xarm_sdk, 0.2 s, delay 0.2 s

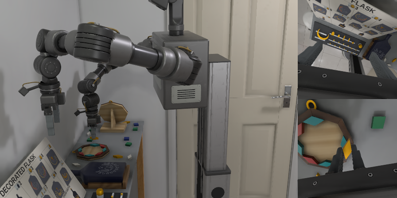R 455 -370 71, 0 0 -100, -1 -100 0, 20. L 532 292 395, 0 0 -100, 0 -100 0, 110. Base. Camera 309 1408 814, -9 -95 -29, -99 10 -3
right.set_servo_cartesian([454.7, -369.8, 70.5, 179.7, -0.1, -0.7])
right.set_gripper_position(152)
left.set_servo_cartesian([531.9, 291.6, 394.8, -180.0, 0.0, 0.0])
left.set_gripper_position(850)
base.move(0.0, 0.0, 0.0)

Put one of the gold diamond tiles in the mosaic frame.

right.set_servo_cartesian([478.2, -326.6, 72.6, 179.8, 0.0, 8.2])
right.set_gripper_position(113)
left.set_servo_cartesian([531.4, 291.4, 395.0, -180.0, 0.0, 0.0])
